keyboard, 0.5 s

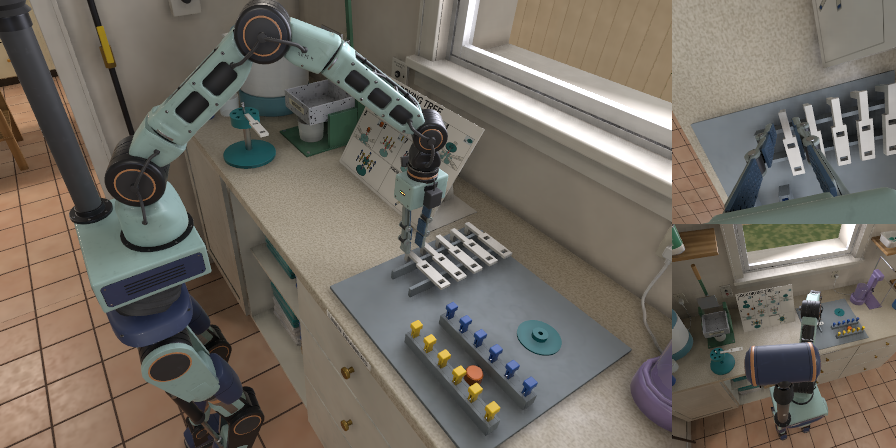R 175 710 812, 0 100 0, 86 0 52, 30. Base. Camera 793, 0 63 78, 100 0 0

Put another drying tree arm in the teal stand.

> f19 w1
